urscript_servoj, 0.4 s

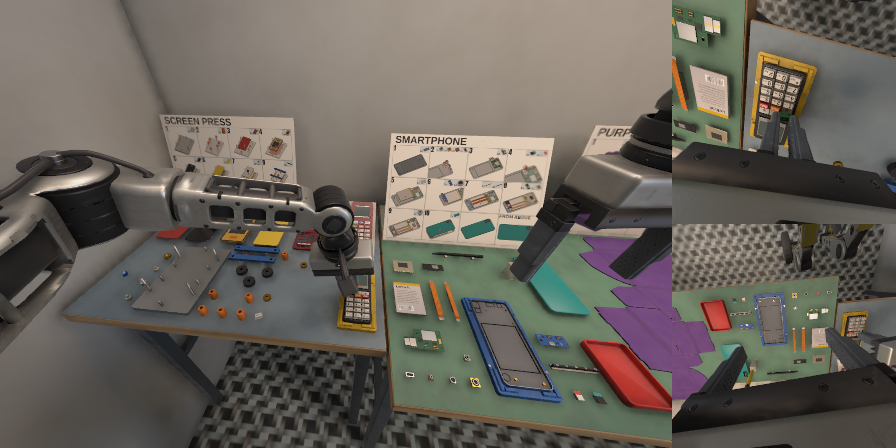R joints 104 73 -69 129 -64 113 -118, 289 -277 250, 0 0 -100, 0 100 0, 110. L joints 93 13 -103 95 88 -66 75, 424 -41 48, 8 -18 -98, 14 98 -17, 12. Torso joints 402. Base. Camera 127 -3 439, 80 -3 -60, -3 -100 0
servoj([1.8146, 1.2687, -1.2114, 2.2493, -1.1142, 1.9695, -2.0540]) # right
rq_move(0) # right
servoj([1.6158, 0.2292, -1.7987, 1.6530, 1.5409, -1.1585, 1.3043]) # left
rq_move(226) # left
set_torso([0.402])
set_base([0.000, 0.000, 0.0000])

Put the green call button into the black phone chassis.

servoj([1.8139, 1.2686, -1.2118, 2.2485, -1.1150, 1.9695, -2.0548]) # right
servoj([1.5891, 0.2181, -1.7813, 1.5872, 1.6100, -1.1847, 1.2214]) # left
rq_move(238) # left
set_base([0.000, 0.000, -0.0001])
